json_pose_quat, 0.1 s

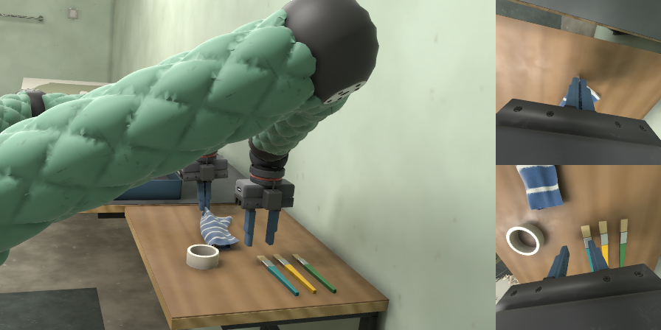R 722 100 58, 0 0 -100, 100 -2 0, 37. L 715 396 28, 10 -1 -99, 99 -11 10, 2. Camera 216 -846 476, 43 87 -24, 90 -41 11
{"right": {"position": [0.722, 0.100, 0.058], "rotation": [0.001, 0.713, 0.702, -0.001], "gripper": 0.037}, "left": {"position": [0.715, 0.396, 0.028], "rotation": [0.038, 0.744, 0.667, 0.034], "gripper": 0.002}}

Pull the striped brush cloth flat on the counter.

{"right": {"position": [0.718, 0.140, 0.061], "rotation": [0.001, 0.707, 0.707, 0.000]}, "left": {"gripper": 0.004}}
